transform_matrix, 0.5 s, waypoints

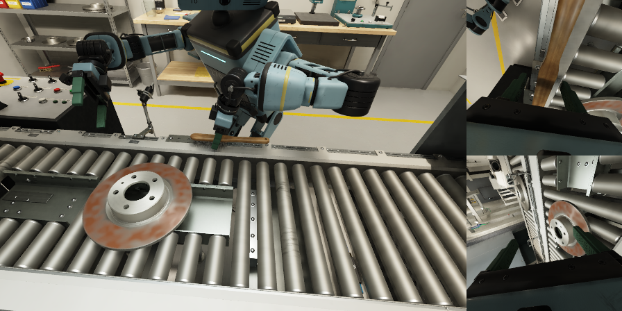R 678 132 1084, 44 76 -47, -24 -40 -88, 110. L 376 288 946, 19 -20 -96, 72 70 0, 68. Camera 723 757 1402, -50 -55 -68, -76 65 3
right matrix: 0.864 -0.239 0.443 0.678 -0.503 -0.405 0.764 0.132 -0.003 -0.883 -0.470 1.084; gripper: 0.110
left matrix: -0.672 0.716 0.190 0.376 0.687 0.698 -0.202 0.288 -0.277 -0.005 -0.961 0.946; gripper: 0.068

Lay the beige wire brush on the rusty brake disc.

right matrix: 0.865 -0.235 0.442 0.677 -0.501 -0.404 0.766 0.133 -0.002 -0.884 -0.467 1.084
left matrix: -0.671 0.717 0.192 0.376 0.688 0.698 -0.201 0.287 -0.278 -0.003 -0.961 0.942; gripper: 0.061
